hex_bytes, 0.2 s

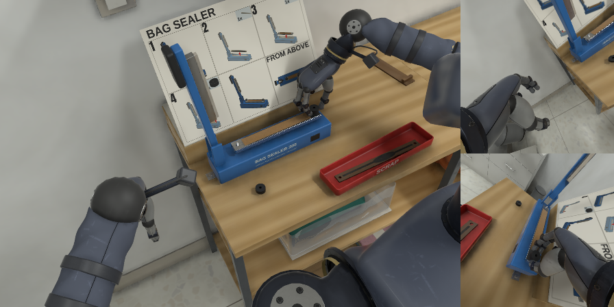R 131 720 778, 0 100 0, -94 0 -33, 21, tips 16 30 124, 24 66 126, 6 66 125, -10 40 65, -21 39 59. L -237 627 412, 0 100 0, 41 0 -91, 70, tips 15 -5 124, 24 -89 125, 7 -89 125, -10 -40 66, -21 -39 60. Base. Camera 810, -9 74 66, 99 12 0

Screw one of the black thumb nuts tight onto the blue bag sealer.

8008008007F87FF706CF88088347F07FC7FB7FC7FC80E7F78008007F08038007F4800800800800800800464800800800800800800800800800800800800800800800800800800
